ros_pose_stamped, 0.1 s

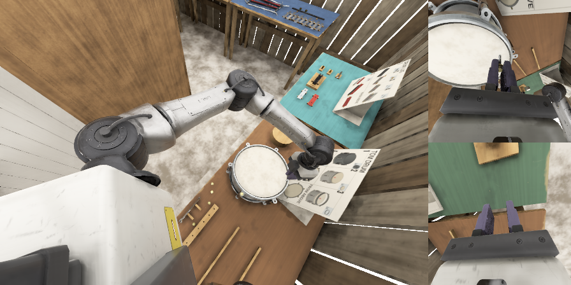R -151 -108 133, -27 -24 -93, -45 89 -9, 27. L 534 77 266, -18 -19 -97, -28 -93 23, 9. Base. Head 70 64. Camera 182 58 868, 15 41 -90, 94 -35 0
right_pose: {position: {x: -0.1512, y: -0.1079, z: 0.1332}, orientation: {x: 0.220, y: -0.958, z: 0.087, w: 0.163}}
right_gripper: {position: 0.0270}
left_pose: {position: {x: 0.5341, y: 0.0773, z: 0.2663}, orientation: {x: 0.980, y: -0.153, z: -0.074, w: 0.108}}
left_gripper: {position: 0.0088}
base: {forward: 0.0000, left: 0.0000, turn_left: 0.000}
head: {pan: 1.215, tilt: 1.120}

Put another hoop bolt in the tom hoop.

right_pose: {position: {x: -0.1510, y: -0.1076, z: 0.1333}, orientation: {x: 0.220, y: -0.958, z: 0.087, w: 0.164}}
left_pose: {position: {x: 0.5578, y: 0.0741, z: 0.2595}, orientation: {x: 0.995, y: 0.040, z: -0.056, w: 0.075}}
left_gripper: {position: 0.0000}
base: {forward: 0.0000, left: 0.0001, turn_left: 0.000}
